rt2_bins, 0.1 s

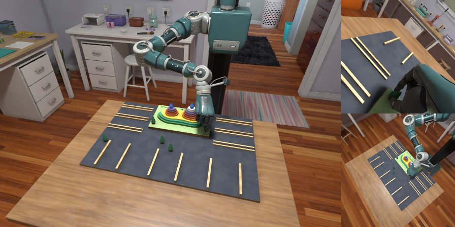R 549 -29 60, 5 1 -100, 97 26 5, 4, tips 15 33 124, 16 60 125, 6 44 67, -10 42 59, -22 41 53. Camera 1282 -30 667, -78 -17 -60, -21 98 0

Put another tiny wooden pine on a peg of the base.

0 128 128 127 128 128 128 255 128 128 128 128 128 128 128 128 128 128 128 128 128 128 128
